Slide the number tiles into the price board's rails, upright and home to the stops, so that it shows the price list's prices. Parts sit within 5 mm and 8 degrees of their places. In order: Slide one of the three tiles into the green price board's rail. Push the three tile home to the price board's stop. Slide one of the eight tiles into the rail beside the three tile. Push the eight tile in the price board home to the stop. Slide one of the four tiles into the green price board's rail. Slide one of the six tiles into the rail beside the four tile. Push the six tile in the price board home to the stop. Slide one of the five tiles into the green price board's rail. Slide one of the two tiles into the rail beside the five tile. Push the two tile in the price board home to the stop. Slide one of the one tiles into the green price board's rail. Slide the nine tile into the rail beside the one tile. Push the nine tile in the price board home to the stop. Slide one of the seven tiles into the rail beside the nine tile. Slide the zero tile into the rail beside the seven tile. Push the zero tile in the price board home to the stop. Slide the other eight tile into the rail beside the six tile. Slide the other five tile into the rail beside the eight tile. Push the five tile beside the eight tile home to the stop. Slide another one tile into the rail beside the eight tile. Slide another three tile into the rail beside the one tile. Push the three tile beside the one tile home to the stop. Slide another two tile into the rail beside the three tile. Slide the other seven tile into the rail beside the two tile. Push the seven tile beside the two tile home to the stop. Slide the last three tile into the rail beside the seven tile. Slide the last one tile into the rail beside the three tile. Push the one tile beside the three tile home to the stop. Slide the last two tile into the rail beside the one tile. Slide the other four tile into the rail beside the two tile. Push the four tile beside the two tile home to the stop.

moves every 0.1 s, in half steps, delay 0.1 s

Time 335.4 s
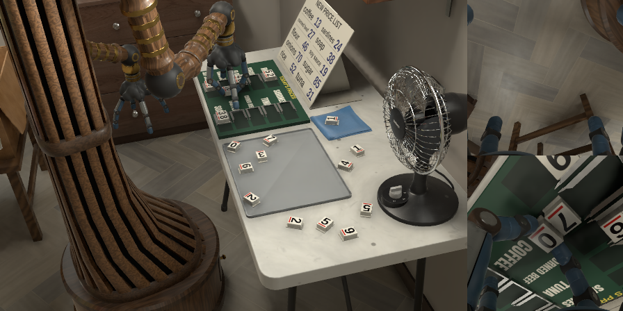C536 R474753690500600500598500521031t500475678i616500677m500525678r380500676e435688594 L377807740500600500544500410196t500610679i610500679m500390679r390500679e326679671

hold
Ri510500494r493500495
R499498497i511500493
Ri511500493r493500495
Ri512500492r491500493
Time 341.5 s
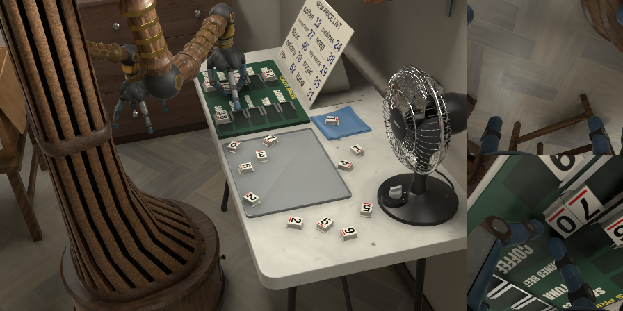C536 R473754690500600500598499521010t500485678i646500658m500515679r354500658e434688593 L377807741500600500544500410196t500610679i610500679m500390679r390500679e326679671

Rt500513494i496500503m500482490r503500503
Rt500500501i501500499m500501502r499500499
Rt500501500i501500500m500498499r499500500
Rt500510494i496500503m500485490r504500504
R498498499t500501500i501500500m500499500r499500500
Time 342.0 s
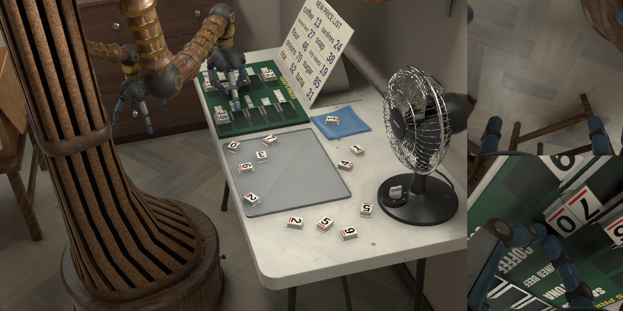C536 R473754690500600500598499521000t500489677i646500658m500509676r354500658e434688593 L378807741500600500544500410196t500610679i610500679m500390679r390500679e326679671

R496500505t500506497i496500503m500491495r503500502
R493500510t500512492i492500506m500483488r505500504
R494498515t500497502i503500498m500507504r496500496
R496498520t500496503r495500496
R494498524r495500496
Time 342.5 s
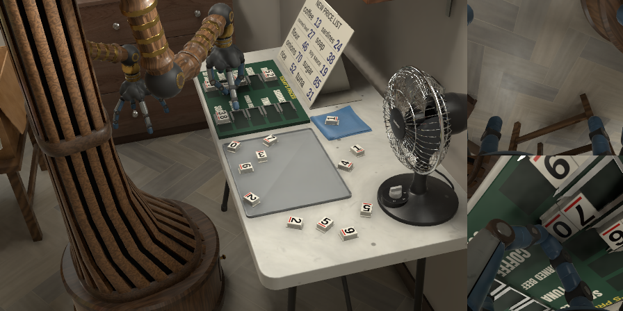C536 R472754693500600500598500521000t500490677i642500661m500507676r361500664e436688596 L377807741500600500544500410196t500610679i610500679m500390679r390500679e326679671

R493500521r495500496
R494500519r496500496
R493498521
R494498519r496500497
R497498516r495500496
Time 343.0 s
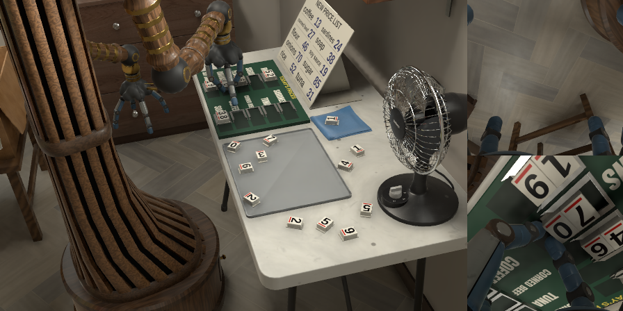C536 R471755699501600500598499521007t500487679i645500658m500513679r357500661e439687599 L378807741500600500544500410196t500610679i610500679m500390679r390500679e326679671

R499498513r496500497
R497500507r499500499
R497498503
hold
Rm501500500
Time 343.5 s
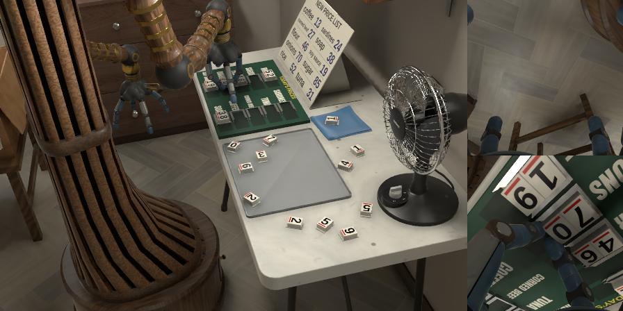C536 R470755702501600500598499521006t500487679i645500659m499513679r354500657e441686602 L378807740500600500544500410196t500610679i610500679m500390679r390500679e326679671

hold
Rt500499500m502500500
R499496497
R500492496
R502486495
R502482495
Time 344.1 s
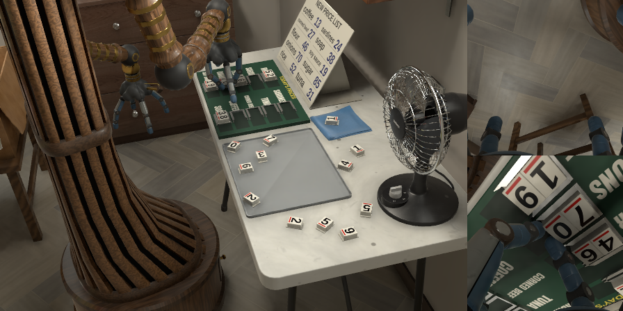C536 R470754702500600500598499522007t500486679i645500659m500513679r354500657e441686601 L378807741500600500544500410196t500610679i610500679m500390679r390500679e326679671

R501484498
R499488497m499500500
R499494497
hold
hold
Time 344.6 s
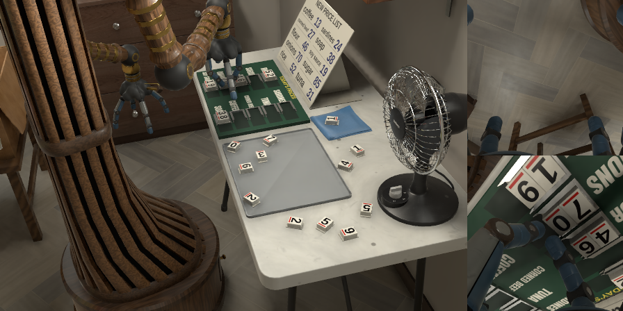C536 R471751702500600500598499521007t500486679i645500659m500513679r354500657e441686601 L377807741500600500544500410196t500610679i610500679m500390679r390500679e326679671

R500496489t500495500m500506500
R503492477t500489500m500511500
R508486462t500485500m500516500
R515482447t500483500m500518500
R525478433t500482500m500519500
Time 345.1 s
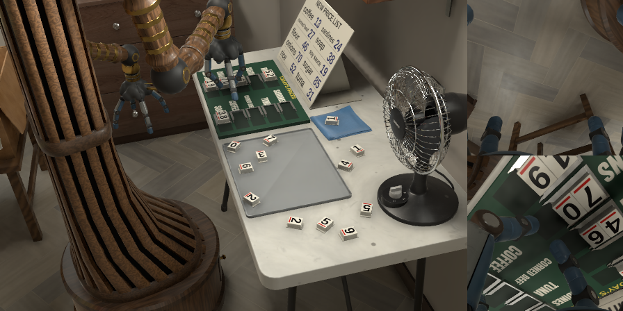C536 R473748694500600501598500522037t500471679i645500659m500527678r354500657e437688596 L378807741500600500544500410196t500610679i610500679m500390679r390500679e326679671

R535474421498498499500t500482500m500519501
R540474415498496499500t500482500m500520501
R545476413498494499500t500484500m500518500
R551480413496494498500t500489500
R557482416496494498500
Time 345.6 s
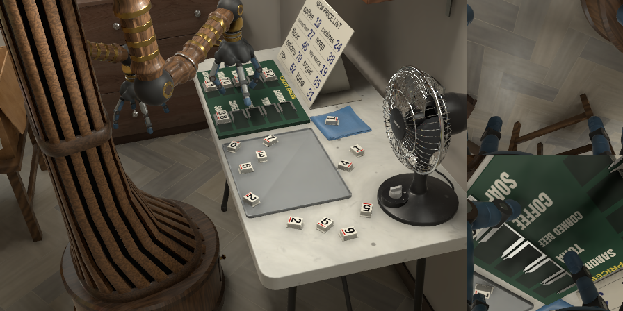C536 R484741672501600501597499526089t500445679i645500659m500554679r354500657e427689586 L377807740500600500544500410196t500610679i610500679m500390679r390500679e326679671

R564484419496492500500
R568486425496492498500
R573488429498492499500
R574488432498492499500
R577490436496492498500
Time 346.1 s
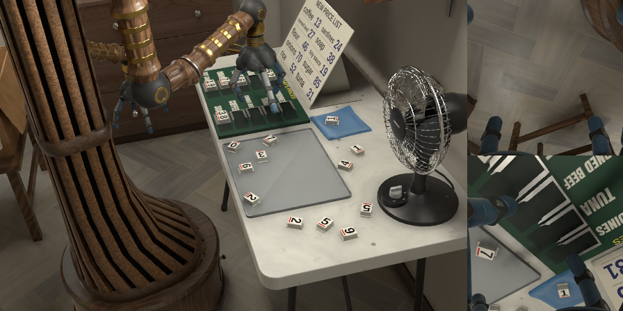C536 R504738651501600500594499533094t500443679i645500659m500556679r354500657e427689584 L378807740500600500544500410196t500610679i610500679m500390679r390500679e326679671

R580494439496490498500
R582498442496490498500
R585502446499492497500
R586502448499492497500
R585502450496490498500
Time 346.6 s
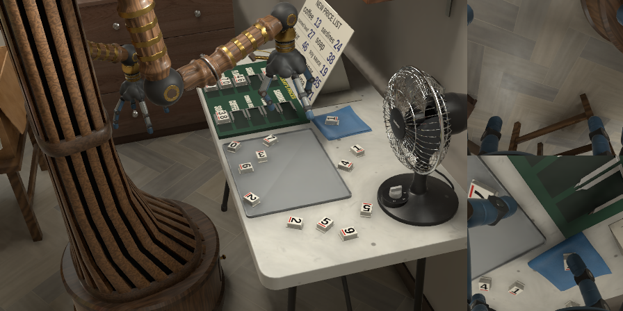C536 R527738636501600498591499542094t500443679i645500659m500557679r354500657e438689586 L378807740500600500544500410196t500610679i610500679m500390679r390500679e326679671

R586504455496490498500
R587506457499490497500
R591506462499490497500e565484501
R595508463499492497500
R597512469499492497500
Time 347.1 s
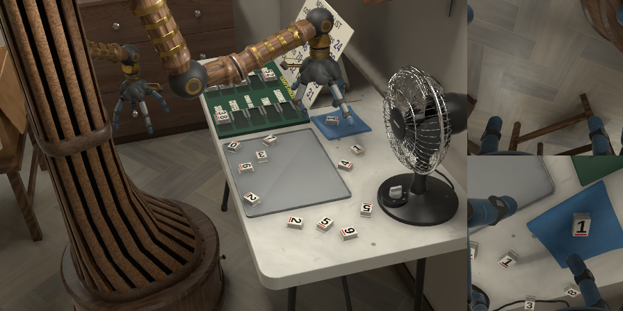C536 R553740625502600497586500551094t500443679i645500659m500557679r354500657e456685588 L377807740500600500544500410196t500610679i610500679m500390679r390500679e326679671

R595514479499492497500
R595514487499492497500
R595516494499492497500
R597520499499494497500
R595522503500494496500
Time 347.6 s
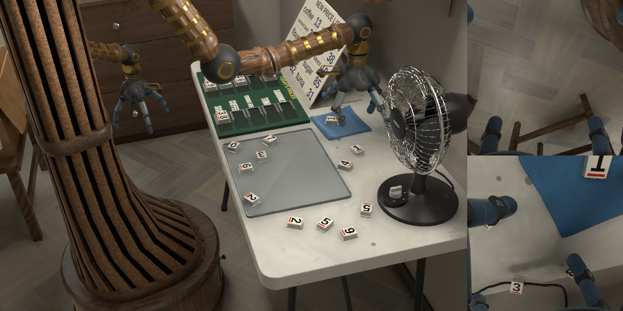C536 R577745621502600495582501557094t500443679i645500659m500557679r354500657e475677590 L378807740500600500544500410196t500610679i610500679m500390679r390500679e326679671

R589520507
R580518511502498496500
R568516515502498496500
R557516514
R540512513
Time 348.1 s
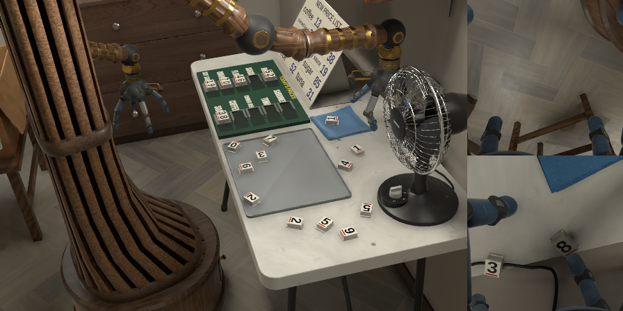C536 R600751623503600495581501559094t500443679i645500659m500557679r354500657e499660595 L378807740500600500544500410196t500610679i610500679m500390679r390500679e326679671

R524506511
R509502509501498498500
hold
R497498501
hold
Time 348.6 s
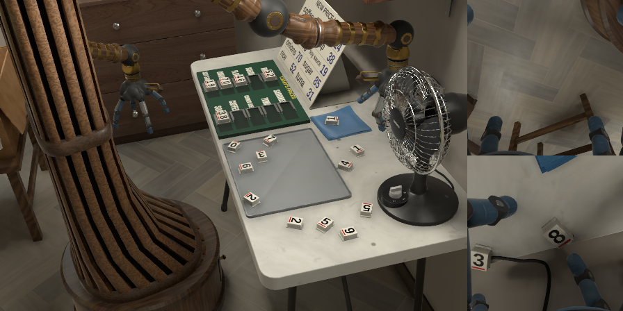C536 R605753625503600495580500560094t500443679i645500659m500557679r354500657e508650599 L378807740500600500544500410196t500610679i610500679m500390679r390500679e326679671

hold
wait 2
R496496500
hold
R497496501
hold
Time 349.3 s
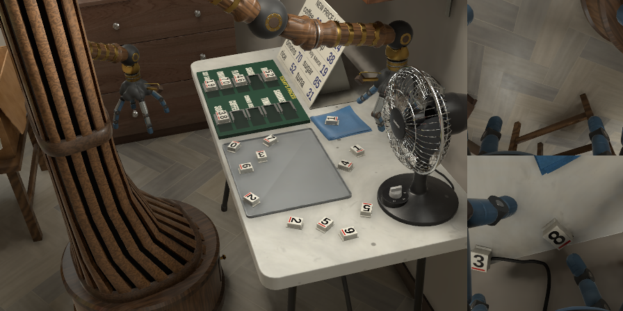C536 R605753625504600495580500560094t500443679i645500659m500557679r354500657e507651599 L378807740500600500544500410196t500610679i610500679m500390679r390500679e326679671

hold
R496504498
R496508498
R498510499
R499512497
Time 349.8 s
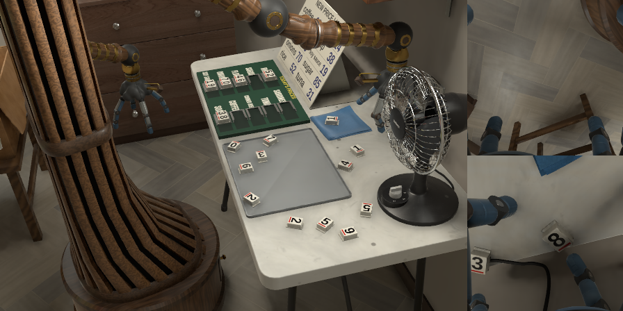C536 R605755625504600496580500560094t500443679i645500659m500557679r354500657e508649600 L378807740500600500544500410196t500610679i610500679m500390679r390500679e326679671

R497514497500502500500
R496512498
R496508498
R496508498
hold
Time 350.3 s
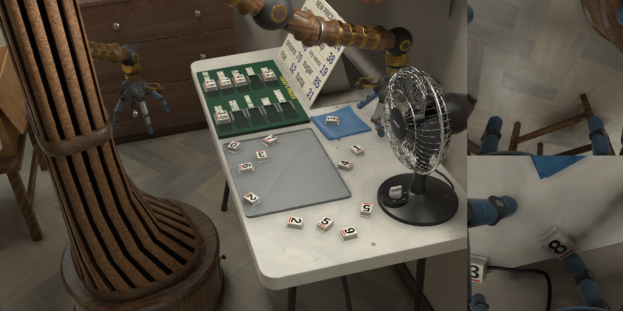C536 R605759625503600495581500559094t500443679i645500659m500557679r354500657e511645601 L378807740500600500544500410196t500610679i610500679m500390679r390500679e326679671

R496498498
hold
hold
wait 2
Rt500506500m500495500
Rt500512500m500489500
